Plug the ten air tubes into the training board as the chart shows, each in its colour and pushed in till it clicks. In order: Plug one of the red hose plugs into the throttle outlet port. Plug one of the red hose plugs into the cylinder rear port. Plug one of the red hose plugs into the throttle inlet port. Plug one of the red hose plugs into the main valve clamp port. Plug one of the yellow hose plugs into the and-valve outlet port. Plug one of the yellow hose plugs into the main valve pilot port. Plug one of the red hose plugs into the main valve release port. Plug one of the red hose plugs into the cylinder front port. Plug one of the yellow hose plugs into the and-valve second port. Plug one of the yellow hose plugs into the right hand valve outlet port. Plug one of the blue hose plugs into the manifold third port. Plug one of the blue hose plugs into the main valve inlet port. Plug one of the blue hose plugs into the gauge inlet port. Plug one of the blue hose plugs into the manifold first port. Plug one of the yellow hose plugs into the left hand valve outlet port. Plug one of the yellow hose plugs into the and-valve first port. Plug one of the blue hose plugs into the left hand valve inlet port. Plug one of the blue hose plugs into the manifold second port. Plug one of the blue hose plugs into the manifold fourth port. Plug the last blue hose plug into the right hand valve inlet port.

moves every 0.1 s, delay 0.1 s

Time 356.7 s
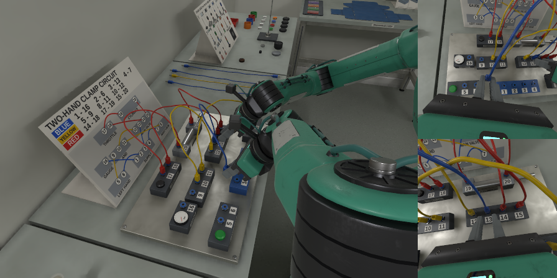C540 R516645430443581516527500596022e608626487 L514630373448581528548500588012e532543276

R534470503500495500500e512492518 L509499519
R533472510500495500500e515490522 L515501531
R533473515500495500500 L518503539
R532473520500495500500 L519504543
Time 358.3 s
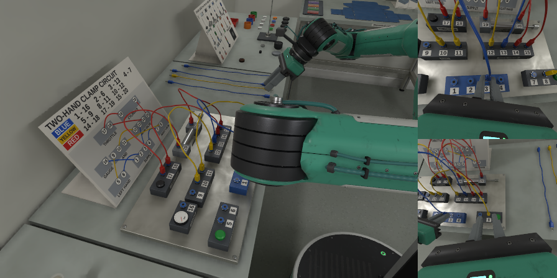C540 R550616456440580505509501600022e640607517 L529648410448581528548500588012e524558320

hold
R500500498
R500500497 L500499498
hold
hold
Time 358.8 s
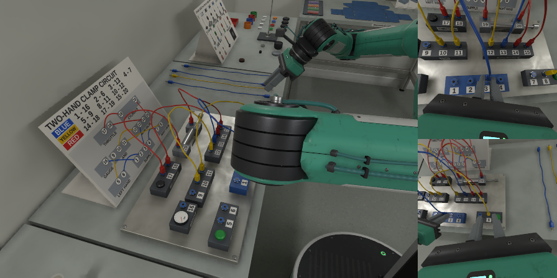C540 R550617456440580505509500600022e640607517 L529648410448581528548500588012e524558320

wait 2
L501501498
L501503498
L501504498
L501504499
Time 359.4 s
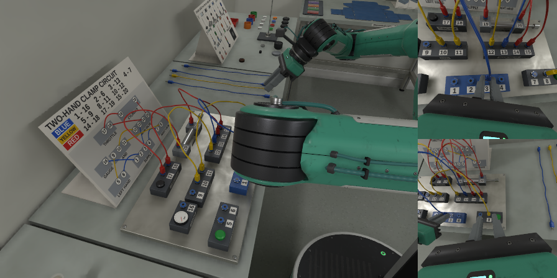C540 R550617456440580505509500600022e640607517 L529649409448581528548500588012e524559320

L501504499
L501504499
L500505499
L500505499
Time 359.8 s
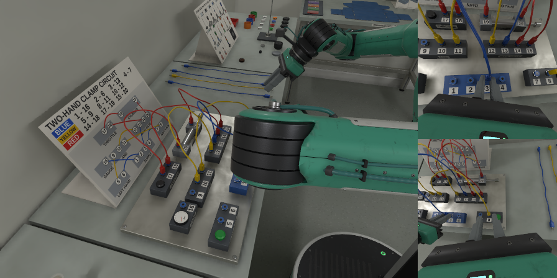C540 R550617456440580505509500600022e640607517 L529651409448581528548500588012e524561320

L500505499
L500506499
L500506498
L500507498
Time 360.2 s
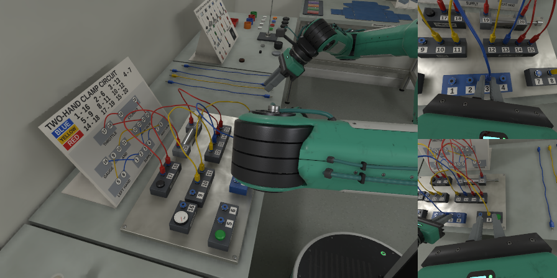C540 R550617456440580505509500600022e640607517 L529652409448580529548500588012e524562320

L500509498e500503503
L500510498
L500509498
L500510498
